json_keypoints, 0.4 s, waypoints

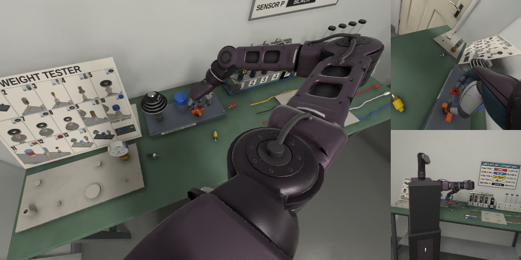R 346 -377 109, 0 1 -100, 56 83 1, 8, tips 15 24 90, 15 53 92, 6 37 55, -8 35 49, -18 35 44. Base. Head -50 56. Camera 95 -58 571, 36 -42 -83, -77 -64 0
{"arm": {"points": [345.3, -377.7, 228.7, 337.6, -388.7, 108.6, 353.6, -365.2, 108.8], "thumb": [14.6, 24.0, 90.4], "index": [15.0, 52.7, 91.7], "middle": [5.6, 37.3, 55.0], "ring": [-8.3, 35.4, 48.8], "little": [-17.9, 34.6, 44.1]}, "base": [0.0, 0.0, 0.000], "head": [-0.872, 0.983]}

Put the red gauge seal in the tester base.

{"arm": {"points": [372.0, -457.3, 223.5, 363.3, -465.0, 103.5, 382.3, -449.6, 103.6], "thumb": [14.3, 25.5, 88.7], "index": [15.7, 48.9, 90.0], "middle": [5.7, 37.4, 55.0], "ring": [-8.4, 34.8, 49.0], "little": [-17.6, 34.6, 44.1]}, "base": [-0.1, -0.1, 0.001]}
